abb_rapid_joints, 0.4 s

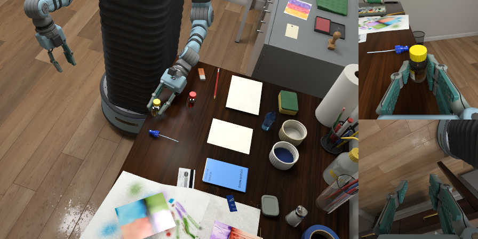R joints 45 -3 62 13 -106 -60, 503 -126 798, 0 26 -97, -92 39 10, 44. L joints 9 17 82 47 -28 147, 556 267 780, 90 -21 -39, -22 -97 0, 31. Torso joints 297. Camera 1280 483 1712, -60 -11 -79, -31 95 11
T_ROB_R: MoveAbsJ [45.0,-3.5,61.9,13.1,-105.8,-60.1], vmax, fine, tool0;
T_ROB_R: g_MoveTo 43.9;
T_ROB_L: MoveAbsJ [8.9,16.8,81.9,47.2,-28.4,146.5], vmax, fine, tool0;
T_ROB_L: g_MoveTo 31.5;
Set_torso [297.4];

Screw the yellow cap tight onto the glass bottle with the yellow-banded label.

T_ROB_R: MoveAbsJ [45.0,-3.5,61.8,13.1,-105.7,-60.0], vmax, fine, tool0;
T_ROB_L: MoveAbsJ [9.0,16.8,80.8,48.7,-27.7,144.8], vmax, fine, tool0;
T_ROB_L: g_MoveTo 55.7;
